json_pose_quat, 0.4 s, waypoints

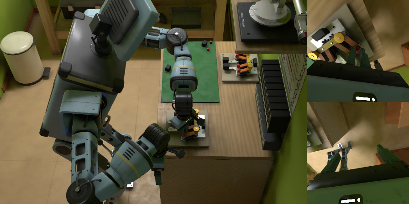R 329 -383 221, 0 0 -100, 0 -100 0, 110. L 420 -105 75, 0 0 -100, -70 -71 0, 14. Base. Camera 417 -1182 1563, -7 64 -76, 100 5 -5
{"right": {"position": [0.329, -0.383, 0.221], "rotation": [0.000, -1.000, 0.000, 0.000], "gripper": 0.110}, "left": {"position": [0.420, -0.105, 0.075], "rotation": [0.001, 0.924, -0.381, 0.002], "gripper": 0.014}, "base": [0.000, 0.000, 0.000]}

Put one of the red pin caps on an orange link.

{"left": {"position": [0.420, -0.105, 0.068], "gripper": 0.000}, "base": [0.000, 0.000, 0.001]}
